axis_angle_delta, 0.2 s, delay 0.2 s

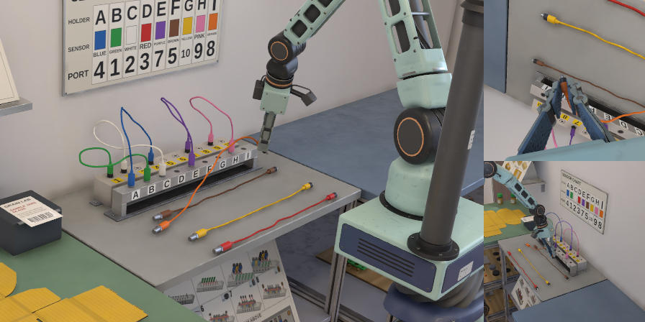R 533 -137 130, 26 -17 -95, -57 77 -29, 12. Base. Camera -614 1305 855, 59 -70 -39, -74 -67 9

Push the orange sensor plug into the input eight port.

position: 4.2 2.3 3.3; rotation: 0.57 -0.60 -0.56 34.4; gripper: 0.0
base: 0.0 0.0 0.0
